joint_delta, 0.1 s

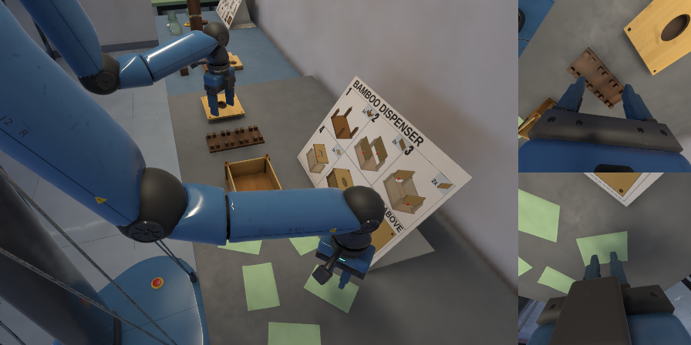R joints 11 17 67 0 -84 -50, 525 -301 50, 0 0 -100, 63 -78 0, 22. L joints 16 5 95 0 -100 -71, 454 324 119, 0 0 -100, 82 57 0, 68. Torso joints 797. Base. Camera 262 -542 657, 25 68 -69, 94 -35 0

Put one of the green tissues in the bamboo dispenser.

L554519471500510361500
